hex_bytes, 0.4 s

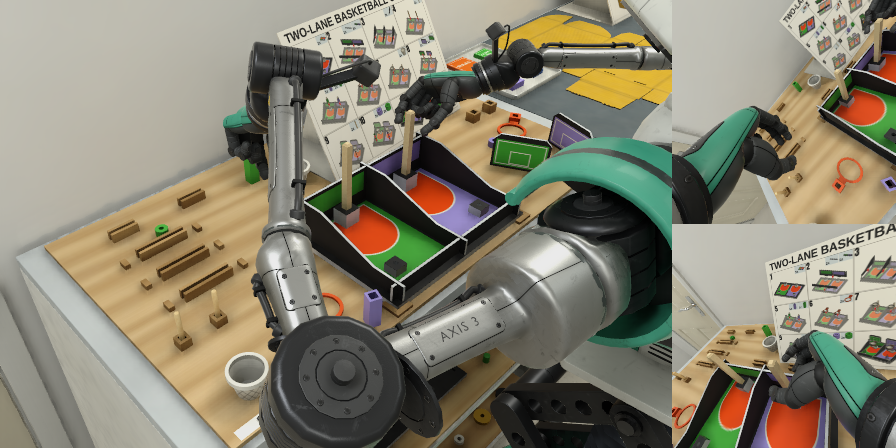R 137 556 994, -57 58 -58, -71 0 70, 28, tips 15 17 124, 15 76 125, 6 44 74, -10 40 66, -22 40 59. L -80 464 690, 0 100 0, 41 1 -91, 24, tips 15 -27 124, 24 -67 125, 6 -66 125, -10 -40 66, -22 -40 59. Base. Camera 707, 0 62 78, 100 0 0

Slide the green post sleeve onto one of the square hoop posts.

7AC7E6614885782798B5F800800800800800800800800800800800800800800800800800800800800800BE9800800800800800800800800800800800800800800800800800800
